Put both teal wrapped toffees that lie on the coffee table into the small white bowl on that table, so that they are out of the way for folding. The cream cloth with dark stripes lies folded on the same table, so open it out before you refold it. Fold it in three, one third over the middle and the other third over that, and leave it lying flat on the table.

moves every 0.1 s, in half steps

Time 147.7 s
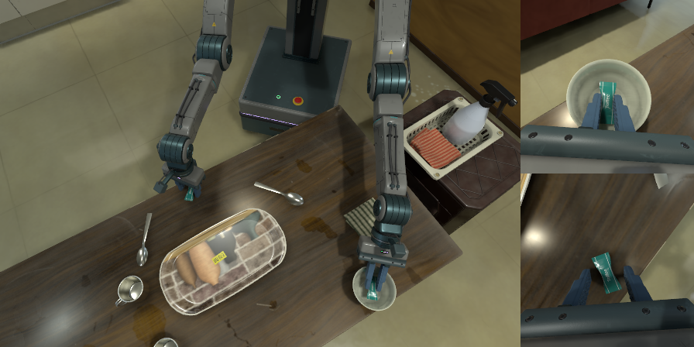C564 R436730344495599489409500541048e456680439 L563723272485564425402500519017e580676403

R500502500500500500497
L501498503500500500515
L499496502
R501498503500500500460
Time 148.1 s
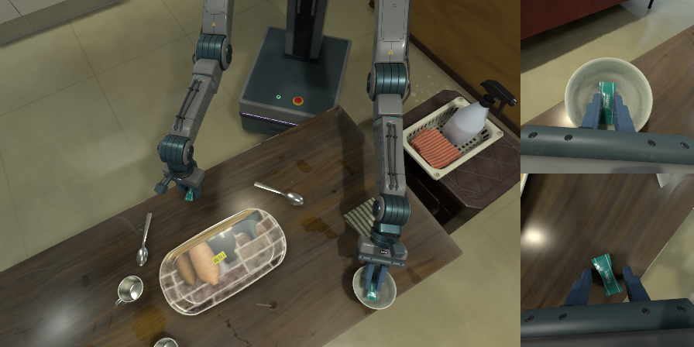C564 R436730344495599489409500541045e456680439 L563723272486564425402500519023e580676403

R501498503500500500460
R501498503500500500476 L500496504
hold
hold
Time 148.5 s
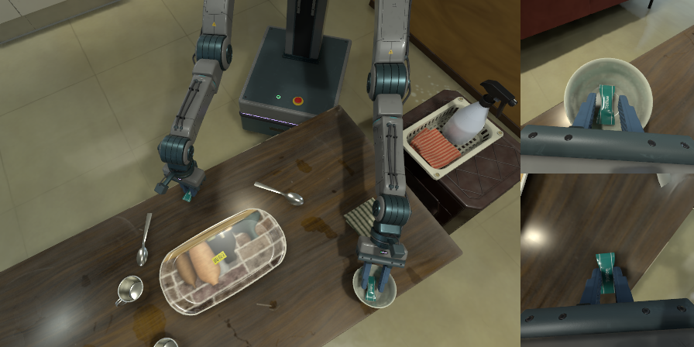C564 R436730344495599489409500541017e456680439 L563723272486564425402500519032e580676403

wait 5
L501496503
hold
hold
R506472502498510499500 L502476508506504499500
R514450500498522499500 L503452514511508498500
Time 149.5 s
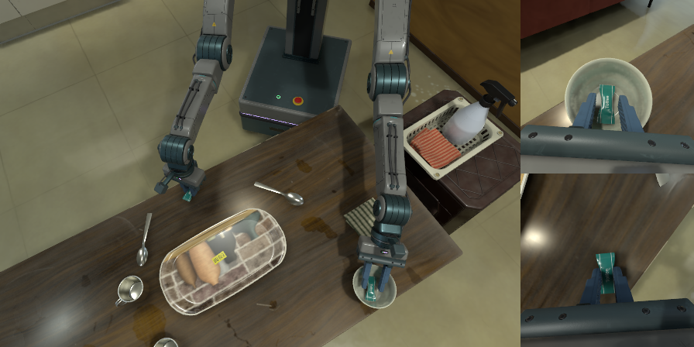C564 R436729344495599489410500543017e456680439 L563722273485566426402500520032e580676403

R527446498498534499500 L501428522517512496500
R536460499500540500500 L495418527520514494510
R543482499500542500500 L476432534526516493500
R550492499500542500500 L458450540527516491520
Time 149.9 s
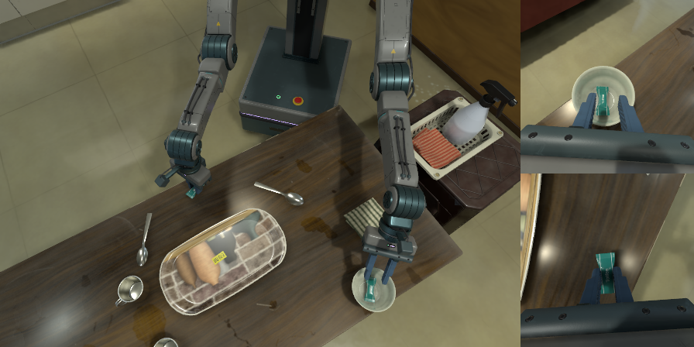C564 R443723343492599490422500562017e460679438 L561710277482575436404500528032e582675403

R552496500500542500500 L441472545529516492500
R555496499500542500500 L430482548527516491500
R553496498500544500500 L424488549524520492500
R553498498500544500500 L423490551520524491500
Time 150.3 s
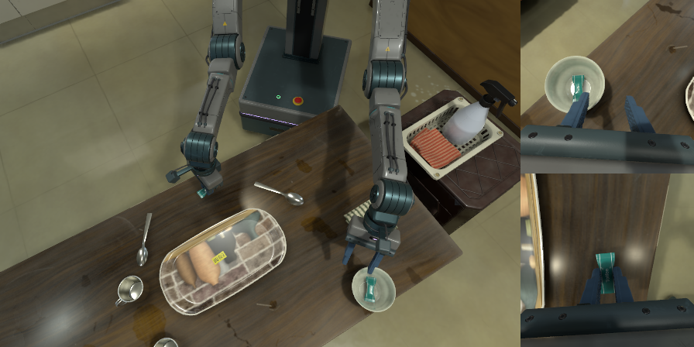C564 R451722343490599492437500578017e466678437 L551708284480584449407500536052e576671401

R550500499500542500500 L423490551517528492500
R548502499500540500500 L423490551514530492500
R540510500498532499500 L421490550514530492500
R532520499498522499500 L423490551513530491500
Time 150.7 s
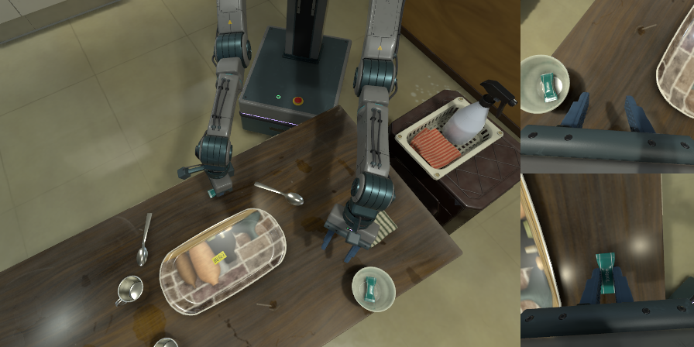C564 R460724342489599495459500591017e471676436 L537707293476589462415500553052e569671402

R522532499 L423490551513530491500
R512536500500504500523 L423492551510530492500
R506528502 L420492551508526495500
R502508501 L419492553504520498500
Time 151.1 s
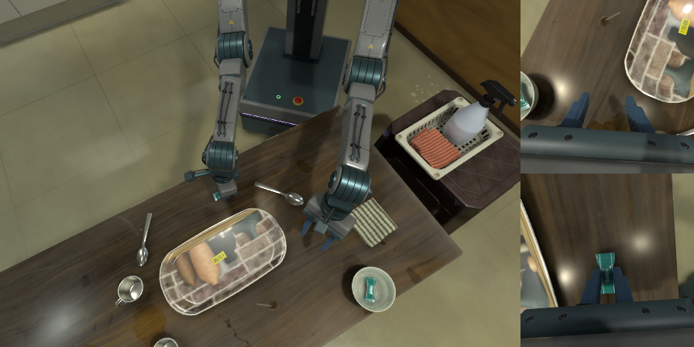C564 R462730342488599495462500593019e472675436 L523706301474592471425500566052e562670403

R495470504500494500500 L418494555503518499500
R485438509500488500509 L418498555500520500500
R469426523497478501500 L418504555500524500500
R452432538495470504497 L417510556500528500500
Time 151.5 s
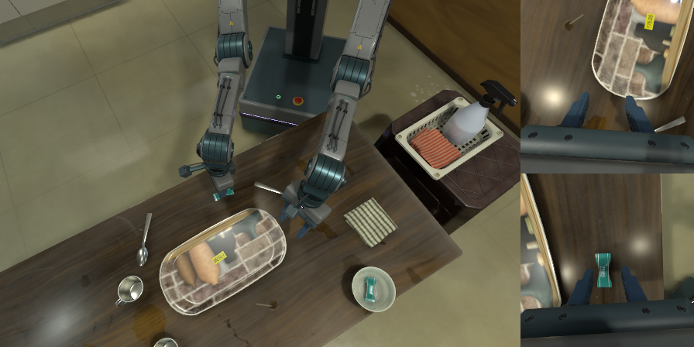C564 R459721344489599493455501589038e472677437 L510706310471592474434500575052e555674407

R439450556493464507500 L419514557500530500500
R429464567492460509500 L421516557500530500500
R423472572492458509500 L421516557500532500500
R420476575492458509497 L421518557500532500500
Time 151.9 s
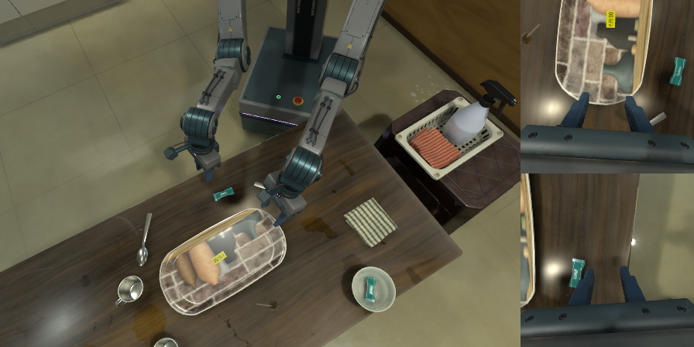C564 R447715354487598485435503576034e470690445 L496709319467592480449500586052e548677412

R420476575491458511500 L421518557499532502500
R422478574491458511500 L423518555498530506500
R423476572491458511500 L425518554497530508500
R423476572492458509497 L425516554497530512500
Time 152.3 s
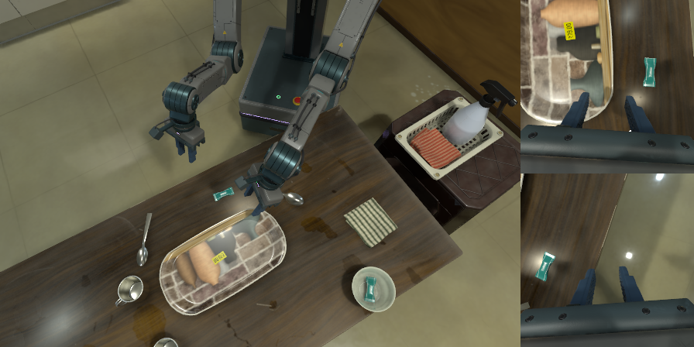C564 R434711366486596476419502558031e463701455 L483713328462591486465500594052e541679417

R423476572492458509500 L427516551495528516500
R428478568492462509500 L432514547494526520500
R441482555493468507500 L440514542495524523500
R458486540495478504500 L447512540497522524500
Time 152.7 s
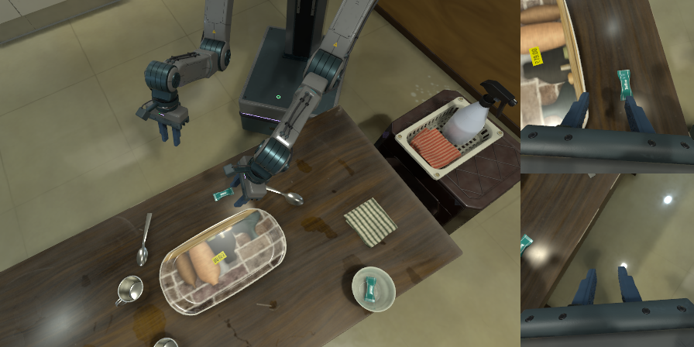C564 R422708377487594469408501539031e451707465 L471716336450586490480500598052e538683421

R476492523498486503500 L450512537496522526500
L454510535497520524500
L463506529497516519500
L473504521498510515500
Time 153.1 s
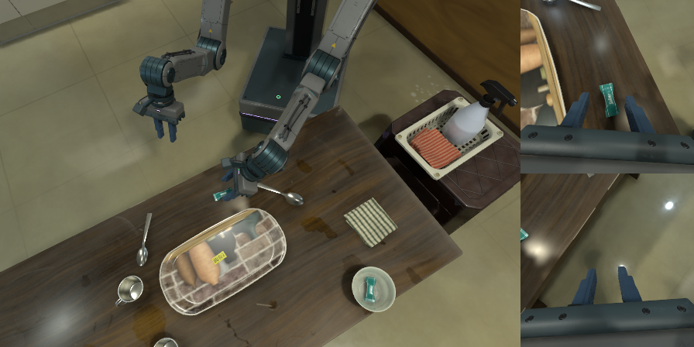C564 R420707379488594468406500535031e447708468 L464718341438579495491500600052e537686425

L484500511
hold
L498496503499502502500
hold
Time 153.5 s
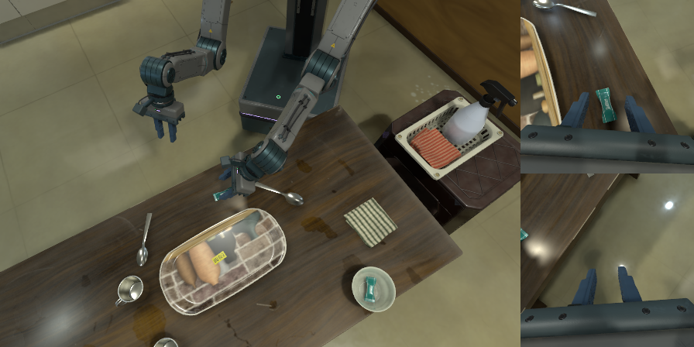C564 R420708379488594468406500535031e447708468 L462718342436577495492500600052e537687426

R502496501
hold
hold
L502498501
R503496499 L503498499
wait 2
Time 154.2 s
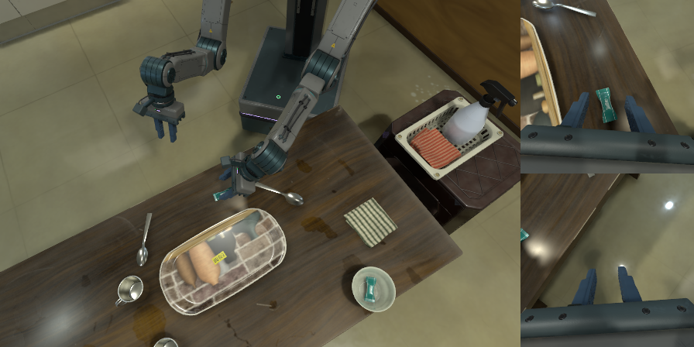C564 R420707379488594468406500535031e447708468 L462718342436577495493500600052e537687425

hold
hold
L499522502500500500495
L496546502500500500494
L498560503
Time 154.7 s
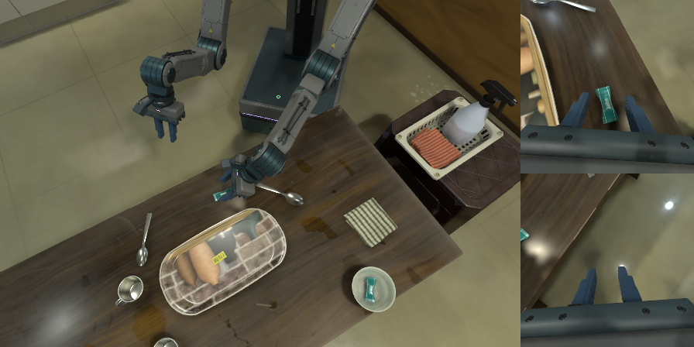C564 R420707379488594468406500535031e447708468 L462723342436577495493500600052e537687425

R502498501 L499554502
L502534501
L502516501
hold
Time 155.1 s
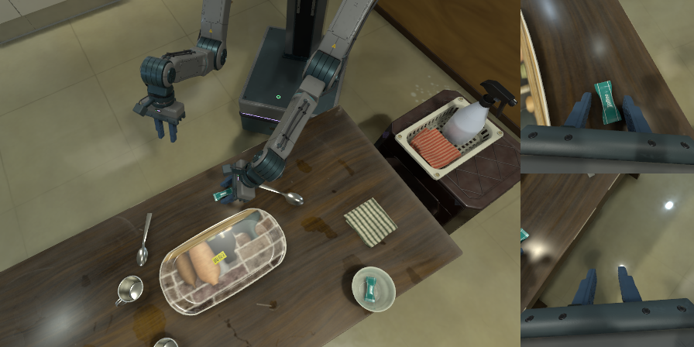C564 R420707379488594468406500535031e447708468 L462729342436577495493500600046e538688426

L501500503500500500460
L502498501500500500460
L502496501500500500475
hold
hold
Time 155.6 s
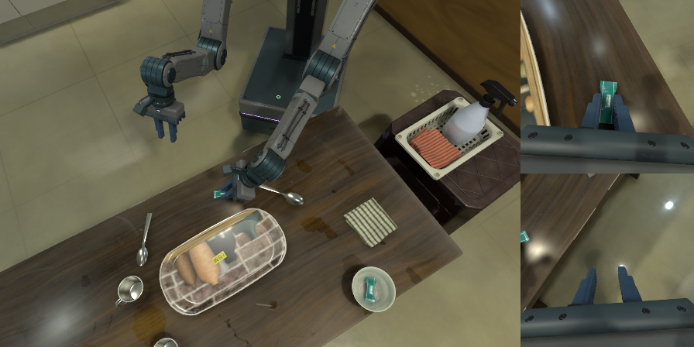C564 R420707379488594468406500535031e447708468 L462729342436577495493500600017e538688426

hold
L509466496500500496500
L518436490500498488500
L534416479503494481500
L547422471504488474500
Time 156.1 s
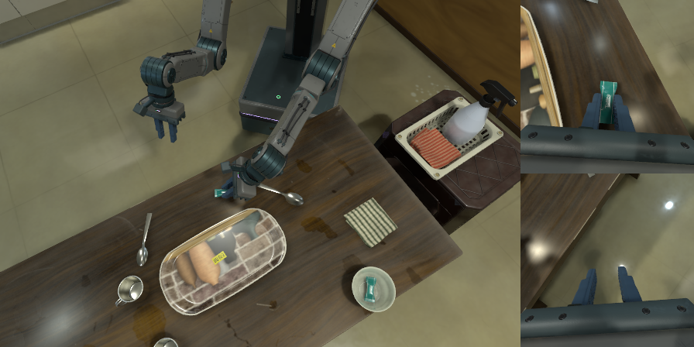C564 R420707379488594468406500535031e447708468 L464722341440580495492500600017e537686424

L562442459505480470500
L570462452505472470500
L582472445505466473500
L590474441504462479500
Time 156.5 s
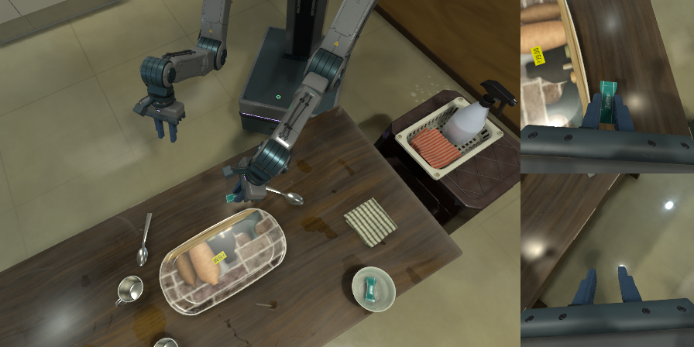C564 R420707379488594468406500535031e447708468 L475714333456589490477500597017e538680419

L599474437504460486500
L605472431504458490500
L606472430502456494500
L607472428499456497500
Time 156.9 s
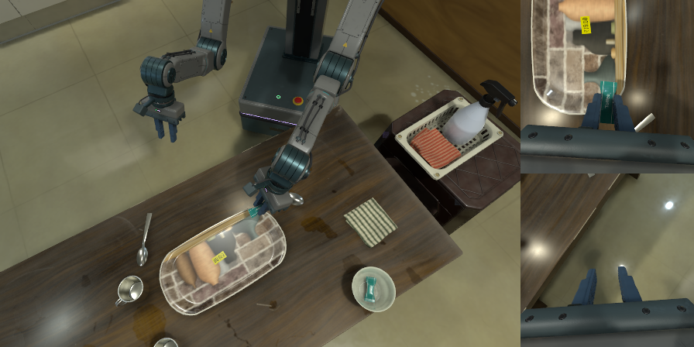C564 R420707379488594468406500535031e447708468 L492710321466592483455499589017e545677413

L607472428498454499500
L609474429500456500500
L609482429500456500500
L609488429500456500500
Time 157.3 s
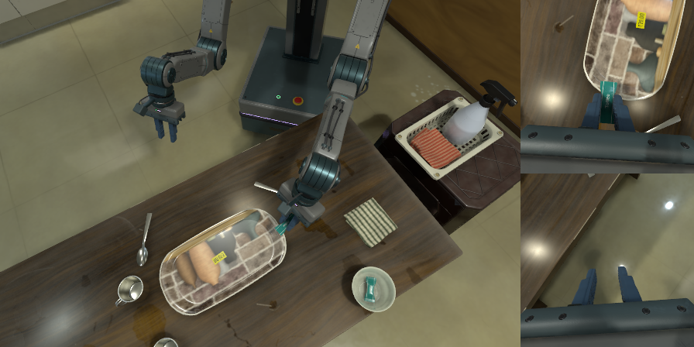C564 R420707379488594468406500535031e447708468 L510706309472592475433500574017e554673407

L609498429497456501500
L606502430493456503500
L605506431489458507500
L601508434485460509500
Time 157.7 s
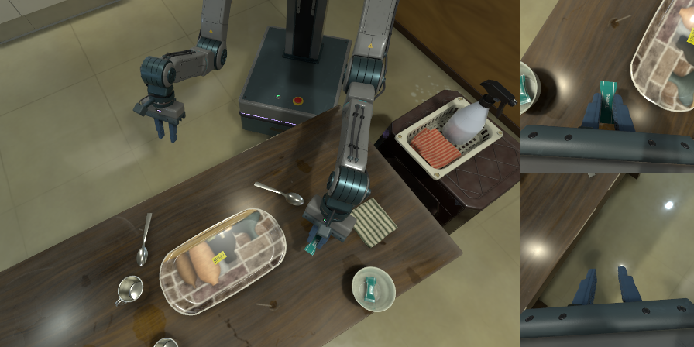C564 R420707379488594468406500535031e447708468 L528707297478591466416500555017e563670403

L598506434480460509500
L593508438477462509500
L590506441475464510500
L590506443470468510500
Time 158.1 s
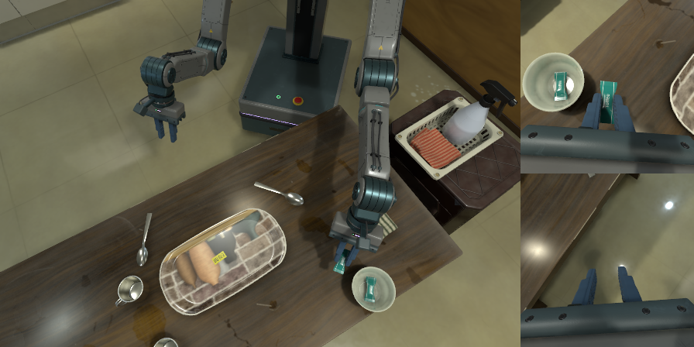C564 R420707379488594468406500535031e447708468 L544709286482585451406500534017e571671402

L587506444468474510500
L583504448463480510500
L568502456466486509500
L552502467472490506500
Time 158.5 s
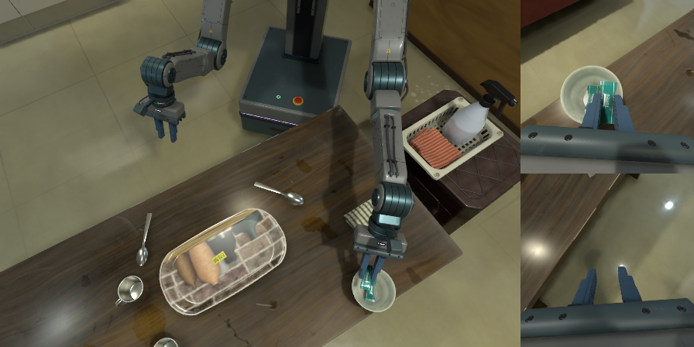C564 R420707379488594468406500535031e447708468 L558710277485573433402500522017e578675403

L532498480483492504500
L514498492492496502500
hold
L502496501
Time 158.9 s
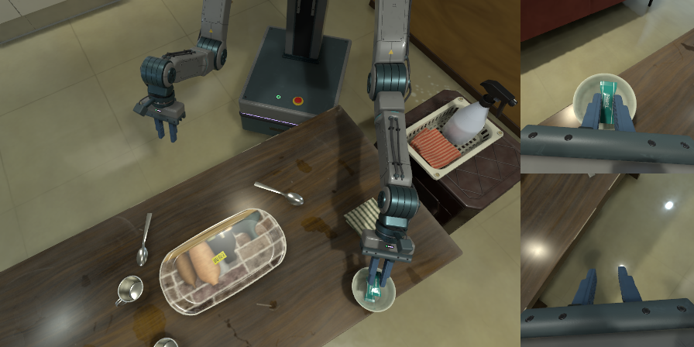C564 R420707379488594468406500535031e447708468 L562711274486568428402500519017e580677404

hold
hold
L502520501
L504544498498500499500
L507560497497500501500
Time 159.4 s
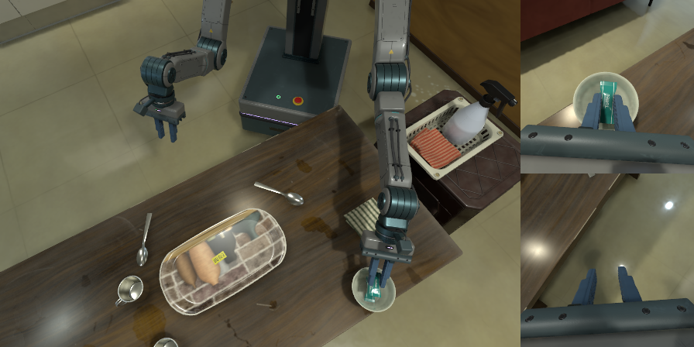C564 R420707379488594468406500535031e447708468 L563714273486567427402500519017e580676404

L505556496497500501515
L504538500
hold
hold
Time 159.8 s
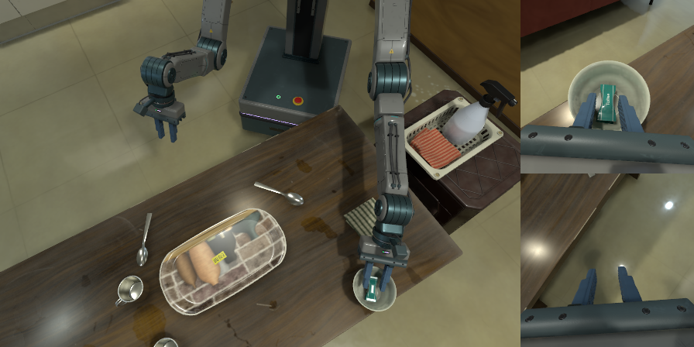C564 R420707379488594468406500535031e447708468 L564721273486566427402500519032e580675403

hold
hold
hold
hold
L498496503
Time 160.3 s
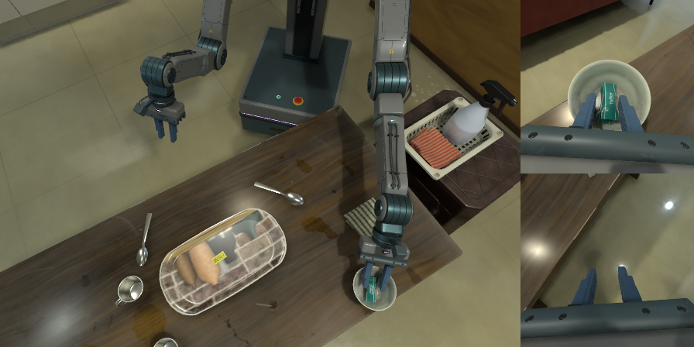C564 R420707379488594468406500535031e447708468 L564722273486567427402500519032e580675403

hold
hold
hold
hold
R502488501e499490497 L501488503e498490499
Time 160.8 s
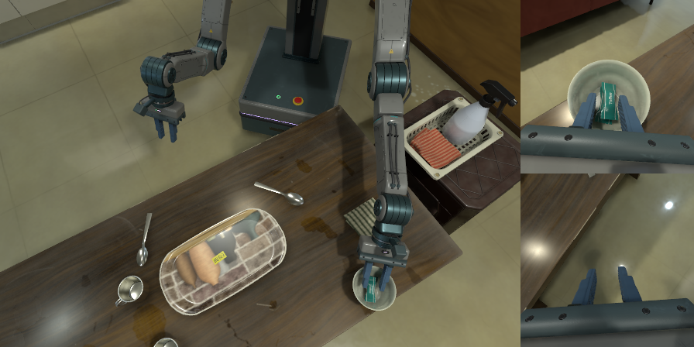C564 R420707379488594468406500535031e447708468 L563722273486567427402500519032e580675403

R502474501e499476497 L501474503e498476499
R499454502e498460496 L501454503e498460499
R499438502e497448493 L501436503e500450500
R499436502e497444493 L500434504e498446499
